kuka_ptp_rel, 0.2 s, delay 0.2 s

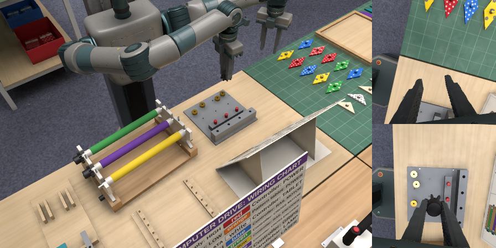R joints 112 -16 -81 77 -70 96 6, 442 252 1068, 0 0 -100, 100 -1 0, 28. L joints 116 83 -84 118 109 -116 -21, 397 499 1059, 0 0 -100, 87 50 0, 45. Torso joints 606. Base. Camera 1224 -318 1902, -58 28 -76, 49 87 -6

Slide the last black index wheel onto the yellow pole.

R: PTP_REL {A1 -1.05, A2 5.80, A3 0.46, A4 5.53, A5 -0.10, A6 -0.67, A7 -0.08}
R: GRIP(0.0)
L: PTP_REL {A1 0.01, A2 0.12, A3 0.01, A4 0.02, A5 -0.02, A6 0.00, A7 -0.10}
